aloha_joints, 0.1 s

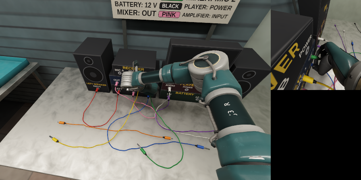R joints 90 14 -121 79 -117 94 5, 627 -121 104, 51 -11 -85, -22 -98 0, 1, tips 16 35 105, 19 58 107, 7 45 63, -10 43 56, -22 42 51. Torso joints 711. Base. Camera 129 -5 651, 67 -3 -74, -5 -100 0
[1.573, 0.247, -2.113, 1.375, -2.040, 1.637, 0.080, 0.01, 0.016, 0.035, 0.105, 0.019, 0.058, 0.107, 0.007, 0.045, 0.063, -0.010, 0.043, 0.056, -0.022, 0.042, 0.051, 0.711, 0.000, 0.000, 0.000]

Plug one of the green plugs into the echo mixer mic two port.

[1.571, 0.243, -2.112, 1.349, -2.045, 1.627, 0.064, 0.00, 0.021, 0.052, 0.097, 0.022, 0.041, 0.097, 0.007, 0.045, 0.063, -0.011, 0.042, 0.056, -0.022, 0.042, 0.051, 0.711, 0.000, 0.000, 0.000]
